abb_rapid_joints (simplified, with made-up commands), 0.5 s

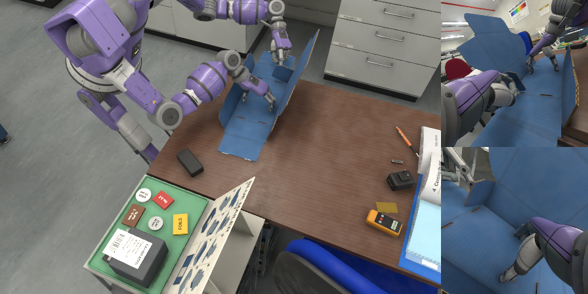R joints 57 -2 -68 92 -6 -85 60, 435 145 756, 2 0 -100, 99 16 2, 89, tips 17 -5 124, 21 99 126, 4 99 125, -12 100 121. L joints 28 38 17 77 95 -81 -66, 428 354 768, 5 -44 -90, -71 62 -34, 0, tips 33 -78 95, 28 -109 121, 5 -40 64, -10 -37 59. Torso joints 409. Base. Camera 768 -765 1771, -29 52 -80, 90 44 -4
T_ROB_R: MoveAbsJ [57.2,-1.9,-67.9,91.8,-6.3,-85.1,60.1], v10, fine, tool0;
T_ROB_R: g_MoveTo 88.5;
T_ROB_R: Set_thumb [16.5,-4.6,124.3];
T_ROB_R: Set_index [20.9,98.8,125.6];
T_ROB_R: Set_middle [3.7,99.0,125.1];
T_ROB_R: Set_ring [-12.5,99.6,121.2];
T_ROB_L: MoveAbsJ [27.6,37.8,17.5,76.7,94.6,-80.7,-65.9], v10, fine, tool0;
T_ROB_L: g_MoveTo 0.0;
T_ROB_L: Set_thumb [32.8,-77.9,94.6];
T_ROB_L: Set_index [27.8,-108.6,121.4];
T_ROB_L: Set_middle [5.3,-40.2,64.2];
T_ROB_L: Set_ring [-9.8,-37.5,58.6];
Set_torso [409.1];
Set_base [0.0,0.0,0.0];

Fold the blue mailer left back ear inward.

T_ROB_R: MoveAbsJ [56.5,-1.7,-68.5,90.8,-7.2,-83.9,61.1], v20, fine, tool0;
T_ROB_R: g_MoveTo 73.1;
T_ROB_R: Set_thumb [21.1,5.5,126.0];
T_ROB_R: Set_index [20.9,98.7,125.6];
T_ROB_R: Set_middle [5.7,94.0,126.1];
T_ROB_R: Set_ring [-12.5,99.7,121.2];
T_ROB_L: MoveAbsJ [28.3,35.8,14.9,81.8,92.1,-78.1,-60.9], v80, fine, tool0;
T_ROB_L: Set_thumb [32.9,-78.4,95.0];
T_ROB_L: Set_index [29.8,-110.9,120.6];
T_ROB_L: Set_middle [5.4,-40.2,64.3];
T_ROB_L: Set_ring [-10.0,-37.3,58.9];
Set_base [0.1,0.2,0.0];
